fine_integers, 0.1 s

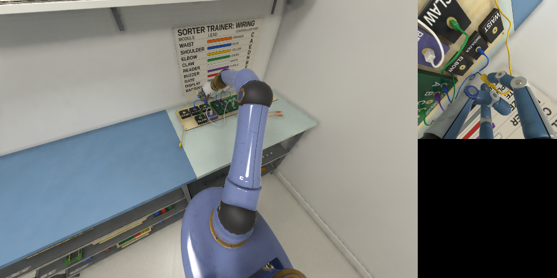R 722 -181 151, 65 25 -72, 68 24 69, 18, tips 0 28 101, 12 2 144, -11 2 143. Base. Camera 9 117 654, 57 -28 -77, -44 -90 0
72162,-18070,15095,14862,21095,8651,1794,0,2786,10149,1165,162,14352,-1117,164,14327,0,0,0

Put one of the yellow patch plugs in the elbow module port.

74976,-20880,12699,14942,19787,9328,296,0,2762,10094,-136,45,13765,172,42,13735,-1,1,1
